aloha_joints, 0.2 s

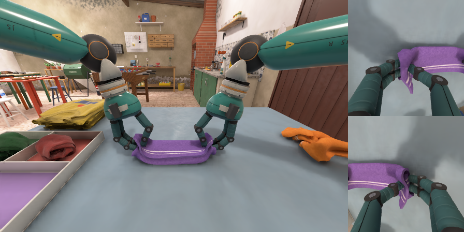R joints 75 47 -71 89 -92 70 -35, 492 -98 36, 0 26 -97, 0 -97 -26, 6, tips 0 -11 143, 12 12 146, -12 12 145. L joints 86 49 -86 89 -82 60 -36, 491 98 38, -1 -26 -96, 0 -96 26, 5, tips 0 11 143, 12 -11 145, -12 -11 145. Torso joints 482. Base. Head 0 24. Camera 201 0 252, 91 0 -41, 0 -100 0
[1.494, 0.864, -1.509, 1.561, -1.427, 1.043, -0.632, 0.04, 0.000, 0.011, 0.143, 0.012, -0.011, 0.145, -0.012, -0.011, 0.145, 1.315, 0.828, -1.237, 1.559, -1.599, 1.220, -0.613, 0.05, 0.000, -0.011, 0.143, 0.012, 0.012, 0.146, -0.012, 0.012, 0.145, 0.482, 0.000, 0.000, 0.000, -0.001, 0.419]

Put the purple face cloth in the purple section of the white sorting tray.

[1.515, 0.892, -1.497, 1.595, -1.412, 1.066, -0.620, 0.00, 0.000, 0.006, 0.141, 0.012, -0.008, 0.143, -0.012, -0.007, 0.143, 1.339, 0.839, -1.225, 1.582, -1.582, 1.245, -0.592, 0.00, 0.000, -0.005, 0.141, 0.012, 0.007, 0.144, -0.012, 0.006, 0.143, 0.482, 0.000, 0.000, 0.000, -0.001, 0.419]
